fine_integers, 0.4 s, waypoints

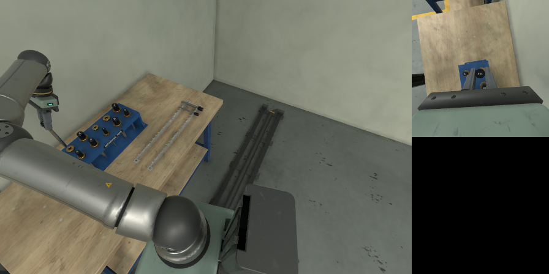R 637 -221 298, 16 43 -89, 94 -34 0, 20. Base. Camera -50 78 827, 14 -58 -80, -97 -24 0
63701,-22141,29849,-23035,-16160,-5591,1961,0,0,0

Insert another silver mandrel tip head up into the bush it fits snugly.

63970,-21948,22332,-23499,-16303,-4948,0,4,-4,-1
